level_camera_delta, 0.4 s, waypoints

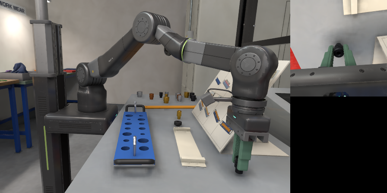R 226 231 413, 0 100 0, 8 0 100, 22. Base. Camera 264, 0 20 98, 100 -2 0

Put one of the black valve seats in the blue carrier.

R481437530500499500478 B500500500
